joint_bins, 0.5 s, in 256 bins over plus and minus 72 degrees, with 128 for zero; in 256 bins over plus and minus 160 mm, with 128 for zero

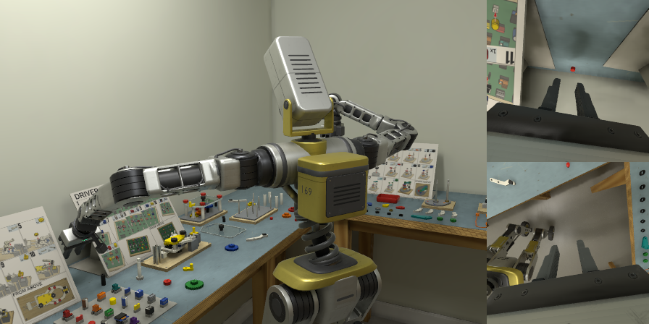R joints 99 75 -71 112 -76 115 18, 353 -352 321, 0 0 -100, 38 -92 0, 33. L joints 90 91 -116 84 -106 24 27, 450 621 93, 63 22 -75, -34 94 -1, 28. Torso joints 448. Base. Camera -991 787 629, 86 -47 -19, -49 -87 -2

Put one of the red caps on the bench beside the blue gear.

128 128 128 128 128 128 128 76 97 93 142 70 208 118 58 65 128 128 128 128
